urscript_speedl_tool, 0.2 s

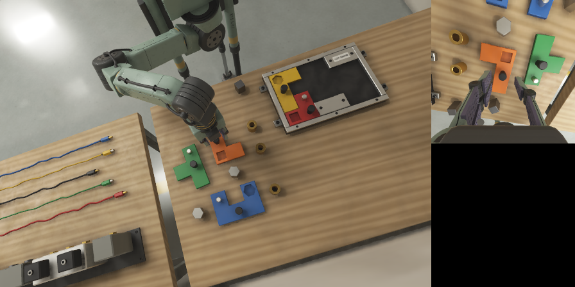R -114 664 226, 0 100 0, -87 0 -49, 46. Base. Camera 769, -16 94 29, 99 16 0

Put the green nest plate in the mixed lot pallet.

speedl(in_tool([0.030, 0.199, 0.004, 0.03, 0.00, 0.33]), a=5)
rq_move(158)
set_base([0.000, 0.000, 0.00])
